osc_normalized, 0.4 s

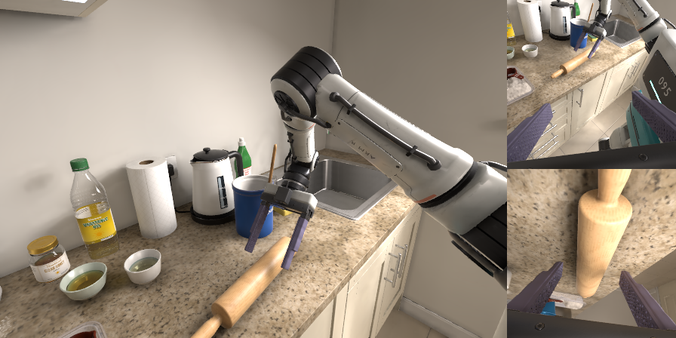R 331 -465 65, 40 56 -72, -81 58 0, 91. L 314 86 315, -8 -84 -53, -96 -8 26, 128. Camera 338 19 464, 3 -93 -35, -100 -2 -4

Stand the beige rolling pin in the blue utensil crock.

[0.071, 0.100, -0.217, 0.000, 0.000, 0.000, -0.42, 0.000, 0.000, 0.000, 0.000, 0.000, 0.000, -1.00]
